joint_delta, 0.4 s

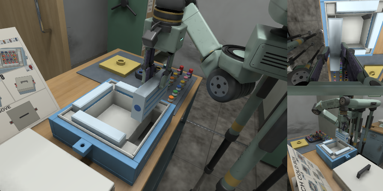R joints 33 118 -50 127 -44 101 20, 416 192 1028, 0 -1 -100, 100 -3 0, 33. Torso joints 579. Base. Camera 281 576 1260, 31 -75 -58, -87 -47 13

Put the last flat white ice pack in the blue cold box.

R416465462523455485556490 B500500500
